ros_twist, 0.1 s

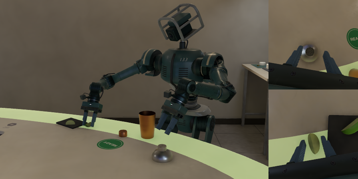R 605 -263 935, 46 11 -88, 23 -97 0, 43. L 694 282 1049, 51 -24 -83, -43 -90 0, 58. Base. Camera 1757 948 1516, -77 -59 -23, -61 80 -2

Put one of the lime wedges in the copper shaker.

right_twist: {linear: {x: 0.000, y: 0.000, z: 0.000}, angular: {x: 0.00, y: 0.00, z: 0.00}}
right_gripper: {position: 0.043}
left_twist: {linear: {x: 0.000, y: 0.000, z: 0.000}, angular: {x: 0.00, y: 0.00, z: 0.00}}
left_gripper: {position: 0.058}
cmd_vel: {linear: {x: 0.000, y: 0.000}, angular: {z: 0.00}}
